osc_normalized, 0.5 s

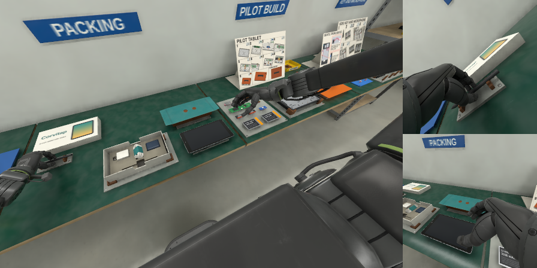R 422 -333 191, 0 65 -76, 100 0 0, 50, tips 13 8 105, 18 71 106, 3 71 105, -10 71 102, -23 73 92. L 629 415 24, 47 0 -89, -89 0 -47, 11, tips 13 -28 104, 20 -50 106, 5 -51 105, -8 -34 55, -18 -33 50. Base. Camera 122 -33 524, 58 -27 -77, -43 -91 0

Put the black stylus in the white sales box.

[0.000, 0.000, 0.000, 0.000, 0.000, 0.000, -0.24, 0.000, 0.000, 0.000, 0.000, 0.000, 0.000, 0.000, 0.000, 0.000, 0.000, 0.000, 0.000, 0.000, 0.000, 0.000, -0.003, -0.002, 0.051, 0.000, 0.000, 0.000, 1.00, 0.001, -0.031, -0.007, -0.006, 0.023, -0.007, 0.000, 0.020, -0.006, 0.000, 0.000, -0.019, 0.004, -0.001, -0.012, 0.000, 0.000, 0.000]
